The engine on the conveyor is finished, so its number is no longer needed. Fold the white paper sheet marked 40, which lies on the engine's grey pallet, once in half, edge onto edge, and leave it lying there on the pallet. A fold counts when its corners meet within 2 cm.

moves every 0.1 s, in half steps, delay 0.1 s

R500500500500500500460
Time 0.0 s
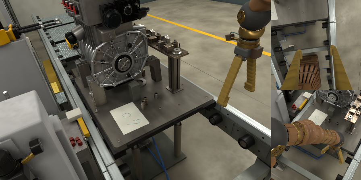C535 R589633408500600500588500548140

R487502493500504500460
R467504482500512500460
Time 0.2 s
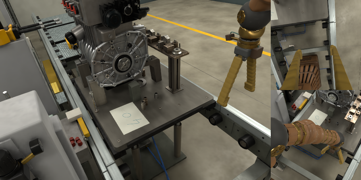C535 R589634408500600500588500548140

R440508471500522500500
R416512464500532500500
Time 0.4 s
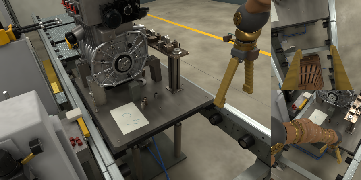C535 R585634406501600500591499542138

R401514466499536503460
R396516469499538503460
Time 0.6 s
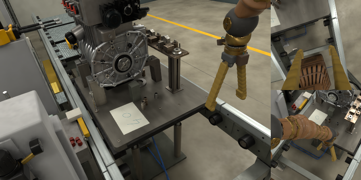C535 R575636402501600500595499530123

R395520476499538503460
R394520486499536503460
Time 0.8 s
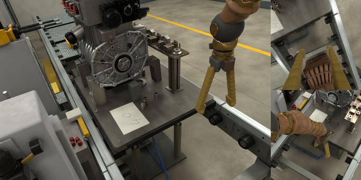C535 R563638399501600500599498516105

R392520496499536503461
R392522503500538504500
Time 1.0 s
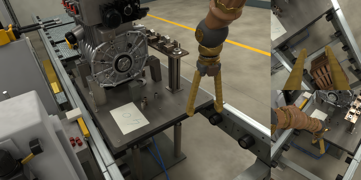C535 R552640398502600500600498503087

R393524514500538504500
R395524522500538504500
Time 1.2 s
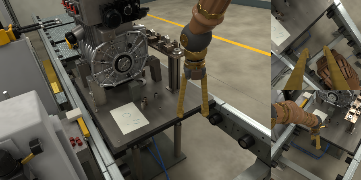C535 R540642399502600500599498489069

R396524531500538504500
R398524539500538504500
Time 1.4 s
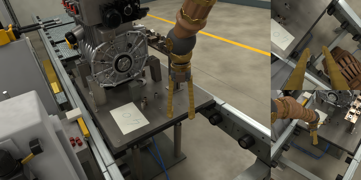C535 R529645401502600500597498475061

R402524546500538504500
R406524550500536504500
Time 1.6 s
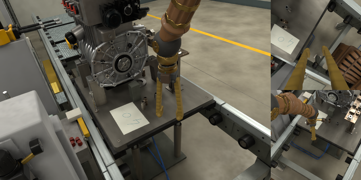C535 R518648406502600500592499461061

R409524558500536504500
R412526563501538502500
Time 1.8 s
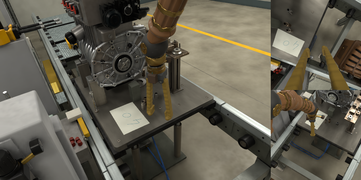C535 R508650411501600499586499449061

R416524567501538502500
R417524569502538503500
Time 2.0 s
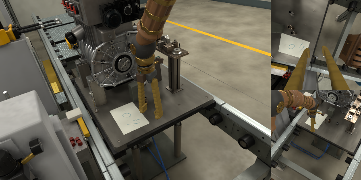C535 R499653418502600499578498437061

R422524573502538503500
R423524575504536503500
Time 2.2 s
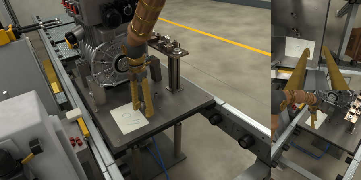C535 R490656426501600499568498427061

R432522570504534503500
R445518561502528503500
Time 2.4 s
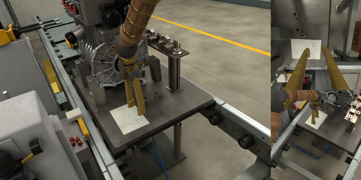C535 R482658434501600499557499418061

R460514547502520503500
R474508531503514501500
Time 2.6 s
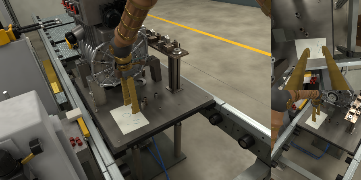C535 R476660440501600499549499413061

R485504518503508501500
R494502510501504502500
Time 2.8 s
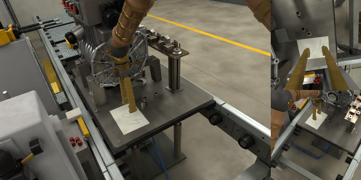C535 R474661443501600499545499411061

R498502505501502502500
hold
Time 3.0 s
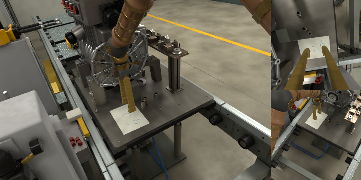C535 R473661443500600499544499410061

hold
R500500500
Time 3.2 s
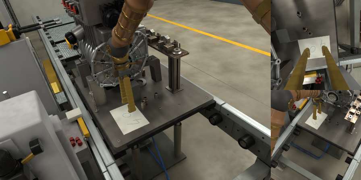C535 R473661444500600500544500410061

R497512499
R494530501
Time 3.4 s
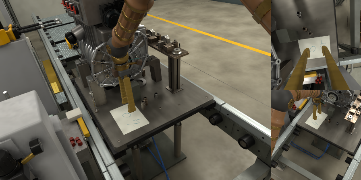C535 R473661444500600500544500410061

R489550504
R484558504
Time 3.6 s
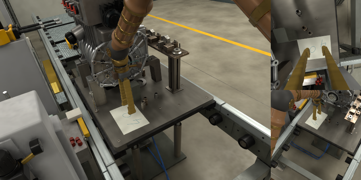C535 R472666444500600500544499410061

R488556502
R492544502
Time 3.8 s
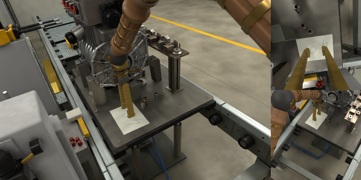C535 R471672444500600499544499410061

R495528503
R498518501
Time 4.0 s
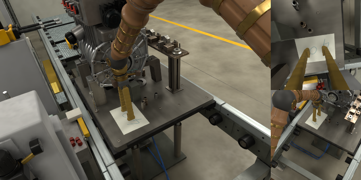C535 R470677444500600499544499410061

hold
hold
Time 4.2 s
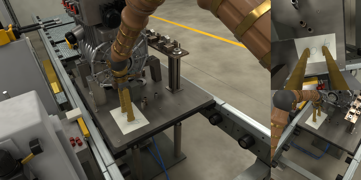C535 R470678445500600500544499410061

hold
R499500498
hold
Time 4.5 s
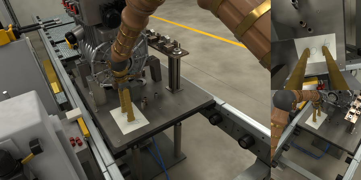C535 R470678445500600500544500410061

hold
hold
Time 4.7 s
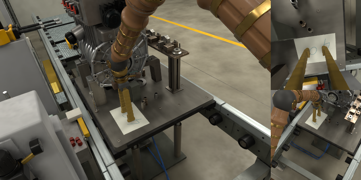C535 R470678444500600500544500410061

hold
R499500498
R499502498
R500502500
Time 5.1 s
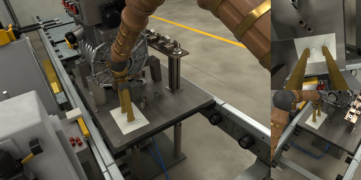C535 R470679444500600500544500410061

hold
R500500500
hold
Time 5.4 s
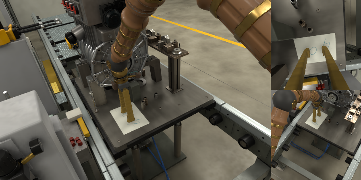C535 R470679444500600500544500410061

hold
R500502500
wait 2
R500502500500502500500
hold
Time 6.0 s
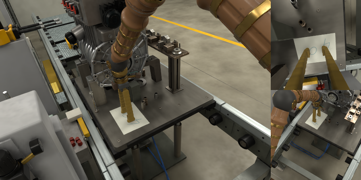C535 R470679444500600500544500410061

R500502500500500500500
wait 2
R500502500500500500490
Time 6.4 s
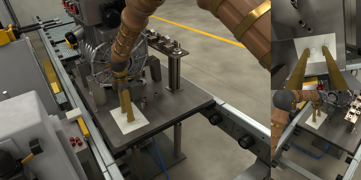C535 R470679444500600500544500410062

R500502500500500500490
R500504500500500500490
hold
R500502500
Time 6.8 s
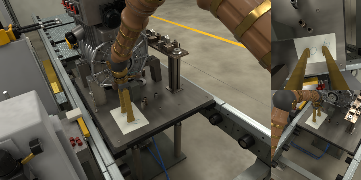C535 R470679444500600500544500410060

R500502500500500500490
R502504499500500500490
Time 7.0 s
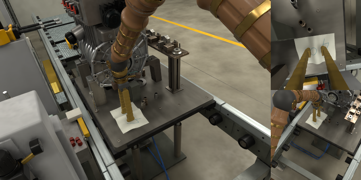C535 R470679444500600500544500410050

R502504499500500500490
hold
